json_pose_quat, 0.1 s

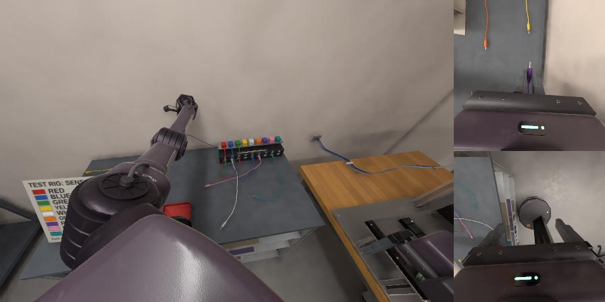R 325 -157 1238, 0 0 -100, -56 -83 0, 110. L 447 737 1024, -29 25 -93, 66 75 0, 10. Base. Head 42 45. Camera 116 57 1584, 52 47 -71, 67 -74 0
{"right": {"position": [0.325, -0.157, 1.238], "rotation": [0.001, 0.956, -0.292, 0.001], "gripper": 0.110}, "left": {"position": [0.447, 0.737, 1.024], "rotation": [0.181, -0.347, -0.918, -0.066], "gripper": 0.010}, "base": [0.000, 0.000, 0.000], "head": [0.734, 0.787]}

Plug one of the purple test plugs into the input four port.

{"left": {"position": [0.447, 0.737, 1.025], "gripper": 0.000}}
